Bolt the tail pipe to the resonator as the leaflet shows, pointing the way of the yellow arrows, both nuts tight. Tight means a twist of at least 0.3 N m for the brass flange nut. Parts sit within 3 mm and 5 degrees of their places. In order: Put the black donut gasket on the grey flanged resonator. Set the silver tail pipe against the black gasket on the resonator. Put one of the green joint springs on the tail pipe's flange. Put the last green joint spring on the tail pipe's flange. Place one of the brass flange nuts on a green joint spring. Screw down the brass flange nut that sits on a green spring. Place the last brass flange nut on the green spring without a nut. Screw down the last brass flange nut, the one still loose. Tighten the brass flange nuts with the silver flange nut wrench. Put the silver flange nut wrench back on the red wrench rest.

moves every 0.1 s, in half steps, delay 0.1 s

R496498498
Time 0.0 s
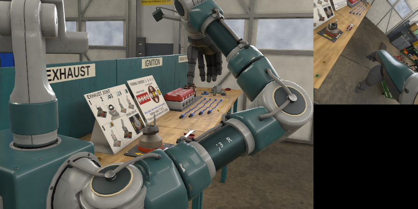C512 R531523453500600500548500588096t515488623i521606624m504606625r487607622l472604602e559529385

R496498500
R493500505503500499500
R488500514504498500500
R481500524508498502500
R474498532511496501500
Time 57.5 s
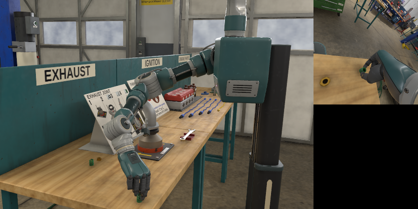C512 R490615460500600500563500422006t515531624i515561626m506544568r490540560l479540554e494541551

R502456517500496500500e496494525
R503444554500484500500e490476549
R503442592500474500500m500501498r500501499
R501442618501466498500
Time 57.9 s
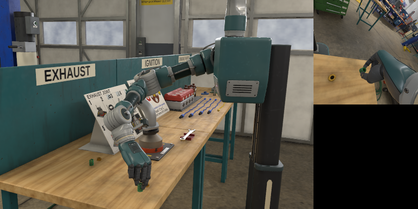C512 R490607467500600500568500427006t515532624i515561626m507544566r490541558l479541552e493539556

R502442630501462498500
R501440632501458498500
R501440632503458499500
R503442628503458499500
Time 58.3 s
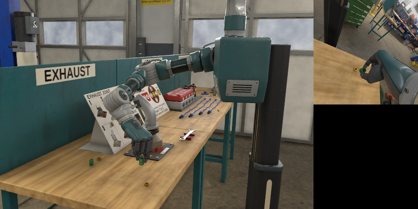C512 R490595493500600500585500447006t515532624i515561626m507545564r490542558l479541552e492531575

R504444629501460498500
R508446631501460498500
R506444634503460499500
R506442634503458499500
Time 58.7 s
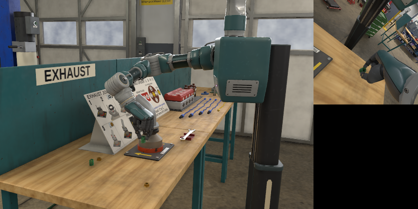C512 R490584520500600499596500473006t515532624i515561626m507545564r490542558l479541552e497523593

R505442636501458498500
R504440633501458498500
R504442631503460499500e550448567
R502456616503464499500
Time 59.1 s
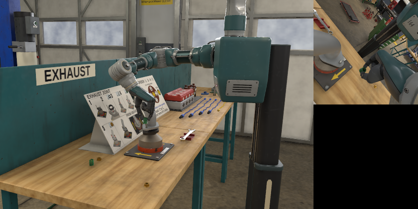C512 R491572547500600499600500501006t515532624i515561626m507545564r490542558l479541552e506514609

R503478597503470499500e539440538
R503508558503482499500e520452517
R501528523503492499500e504476502
R503528504
